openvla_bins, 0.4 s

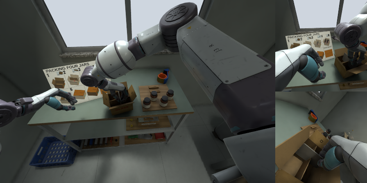R -118 56 684, 10 80 60, 94 -27 20, 0, tips 22 49 153, 30 66 154, 6 66 154. L -352 70 534, 48 46 75, 27 73 -63, 21, tips 22 -37 153, 29 -79 155, 6 -78 154. Base. Head -14 46. Camera 1497, 0 -70 -72

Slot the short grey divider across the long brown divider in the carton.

128 131 130 128 128 128 0 128 128 128 128 128 128 128 128 128 128 128 128 128 128 128 44 128 128 128 128 128 128 128 128 128 128 128 128 128 128
